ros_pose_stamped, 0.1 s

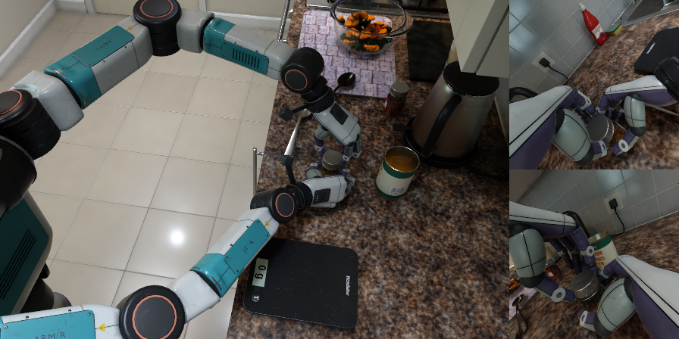R 599 392 47, 5 90 -42, 100 -5 0, 41, tips 16 17 122, 21 73 123, 4 74 123, -13 74 119, -28 69 108. L 600 391 88, 0 0 -100, -94 35 0, 36, tips 14 -20 122, 22 -71 123, 4 -69 123, -12 -63 120, -28 -65 108. Camera 525 -251 824, -10 61 -78, 99 16 0
right_pose: {position: {x: 0.5986, y: 0.3920, z: 0.0467}, orientation: {x: -0.613, y: -0.580, z: -0.389, w: 0.370}}
right_gripper: {position: 0.0408}
right_thumb: {thumb_x: 0.0159, thumb_y: 0.0173, thumb_z: 0.1218}
right_index: {index_x: 0.0210, index_y: 0.0725, index_z: 0.1229}
right_middle: {middle_x: 0.0041, middle_y: 0.0736, middle_z: 0.1230}
right_ring: {ring_x: -0.0126, ring_y: 0.0743, ring_z: 0.1192}
right_little: {little_x: -0.0280, little_y: 0.0688, little_z: 0.1080}
left_pose: {position: {x: 0.5997, y: 0.3906, z: 0.0884}, orientation: {x: -0.568, y: 0.823, z: 0.002, w: 0.002}}
left_gripper: {position: 0.0356}
left_thumb: {thumb_x: 0.0139, thumb_y: -0.0195, thumb_z: 0.1218}
left_index: {index_x: 0.0224, index_y: -0.0712, index_z: 0.1233}
left_middle: {middle_x: 0.0042, middle_y: -0.0691, middle_z: 0.1232}
left_ring: {ring_x: -0.0122, ring_y: -0.0629, ring_z: 0.1197}
left_little: {little_x: -0.0278, little_y: -0.0650, little_z: 0.1078}

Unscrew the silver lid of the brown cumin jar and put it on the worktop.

right_pose: {position: {x: 0.5984, y: 0.3918, z: 0.0471}, orientation: {x: -0.613, y: -0.580, z: -0.390, w: 0.369}}
right_gripper: {position: 0.0256}
right_thumb: {thumb_x: 0.0170, thumb_y: 0.0463, thumb_z: 0.1128}
right_index: {index_x: 0.0205, index_y: 0.0555, index_z: 0.1192}
right_middle: {middle_x: 0.0044, middle_y: 0.0635, middle_z: 0.1201}
right_ring: {ring_x: -0.0124, ring_y: 0.0700, ring_z: 0.1184}
right_little: {little_x: -0.0279, little_y: 0.0693, little_z: 0.1079}
left_pose: {position: {x: 0.5993, y: 0.3908, z: 0.0887}, orientation: {x: -0.637, y: 0.771, z: -0.001, w: 0.000}}
left_gripper: {position: 0.0205}
left_thumb: {thumb_x: 0.0187, thumb_y: -0.0497, thumb_z: 0.1116}
left_index: {index_x: 0.0201, index_y: -0.0497, index_z: 0.1179}
left_middle: {middle_x: 0.0041, middle_y: -0.0583, middle_z: 0.1190}
left_ring: {ring_x: -0.0122, ring_y: -0.0628, ring_z: 0.1197}
left_little: {little_x: -0.0278, little_y: -0.0650, little_z: 0.1076}
